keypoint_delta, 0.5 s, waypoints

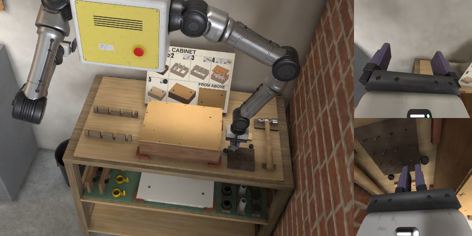R 334 1336 1109, 0 100 0, -99 0 11, 13. L -451 1025 1415, 7 22 97, 99 8 -8, 94. Base. Camera 1416, 4 73 69, 100 -5 0

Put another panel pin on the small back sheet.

R500509500504500500495500501 L500500500 B500500500
